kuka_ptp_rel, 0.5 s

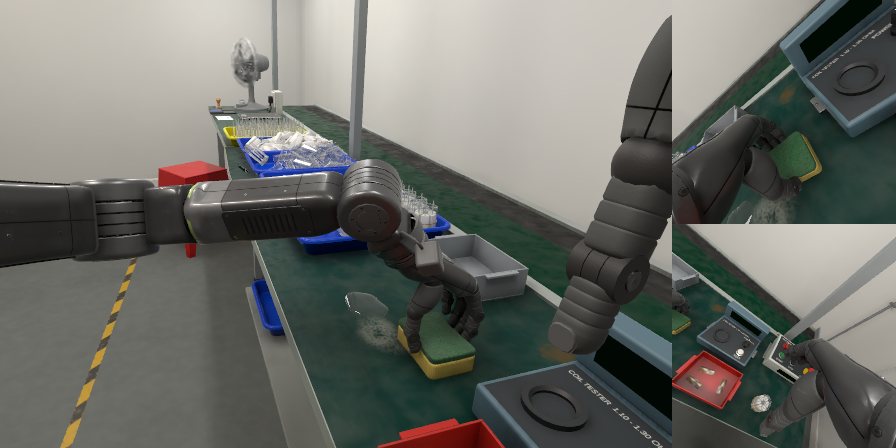R joints 126 13 -82 94 79 -96 79, 503 30 301, 0 0 -100, 100 0 0, 96, tips 15 -12 123, 21 106 124, 4 106 125, -13 107 122, -28 104 102. L joints 66 55 -50 90 53 -66 30, 617 353 30, 0 0 -100, -100 -2 0, 56, tips 15 -10 124, 21 -81 125, 4 -81 125, -12 -81 122, -27 -81 109. Torso joints 169. Camera 326 -62 382, 30 88 -37, 95 -31 3

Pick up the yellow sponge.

L: PTP_REL {A1 1.05, A2 0.44, A3 0.48, A4 0.39, A5 0.94, A6 -1.32, A7 -0.49}
L: GRIP(44.5)
L: SET_thumb({thumb_x -0.1, thumb_y -6.7, thumb_z 0.1})
L: SET_index({index_x -0.1, index_y 4.2, index_z 0.1})
L: SET_middle({middle_x -0.1, middle_y 1.2, middle_z 0.1})
L: SET_ring({ring_x 0.0, ring_y 4.6, ring_z 0.1})
L: SET_little({little_x 0.0, little_y 3.8, little_z 0.0})
